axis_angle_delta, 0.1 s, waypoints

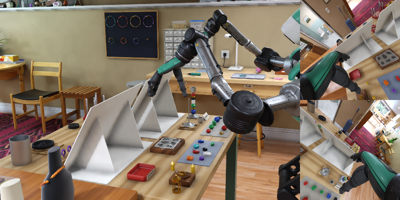R 546 -290 322, -1 0 -100, 100 0 -1, 96, tips 15 -12 123, 21 106 124, 4 106 125, -13 107 122, -28 104 102. L 536 201 275, -1 0 -100, -100 0 1, 96, tips 15 12 123, 21 -106 124, 4 -106 125, -13 -107 122, -28 -104 102. Base. Camera 153 1463 583, 33 -91 -24, -94 -33 -3

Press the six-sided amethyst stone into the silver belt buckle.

right position: -0.7 0.5 0.5; rotation: -0.63 -0.77 -0.10 0.5; thumb: 0.0 0.0 0.0
left position: -0.7 0.5 0.3; rotation: -0.58 -0.82 -0.04 0.5
base: -0.2 0.1 -0.2
